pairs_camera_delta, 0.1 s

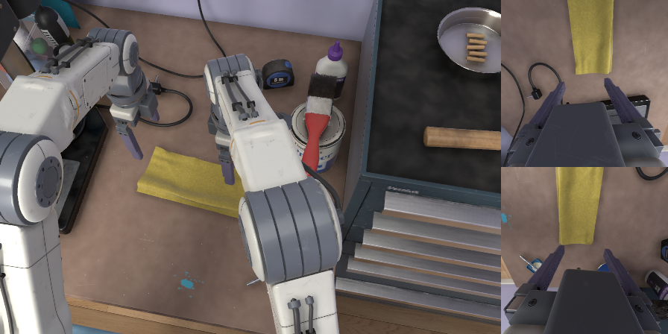R -26 -16 920, 1 45 90, 28 -86 43, 78. L -202 -63 947, 2 44 90, -27 86 -42, 78. Camera 924, -1 -45 -89

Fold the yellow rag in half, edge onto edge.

R: position x=-1 y=+1 z=-5 | L: position x=+0 y=+1 z=-4
